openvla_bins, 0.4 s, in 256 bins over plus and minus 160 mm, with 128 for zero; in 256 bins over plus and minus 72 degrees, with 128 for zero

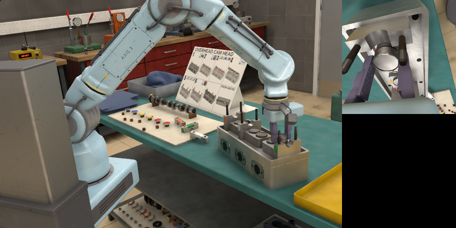R 293 65 992, 9 95 31, -93 19 -30, 34. Base. Camera 535, -9 -94 -32

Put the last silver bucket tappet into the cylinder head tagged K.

129 135 130 128 128 128 0 128 128 128
